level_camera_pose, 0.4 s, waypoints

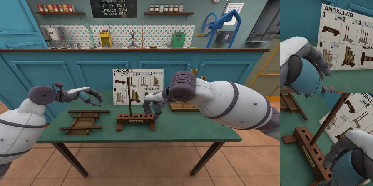R 63 379 364, 0 100 0, -57 0 82, 32, tips 21 32 153, 30 84 154, 6 84 154. L -251 363 459, 75 67 1, 2 0 -100, 25, tips 22 -35 153, 30 -80 154, 6 -80 155. Base. Head 0 33. Camera 517, 0 55 84, 100 0 0
R516595341500600500443500582032t500500500i500500500m500500500 L437591365575567501502500400025t500500500i500500500m500500500 B500500500 E500500

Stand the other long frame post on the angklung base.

L416601371534594500501500400025m500499500
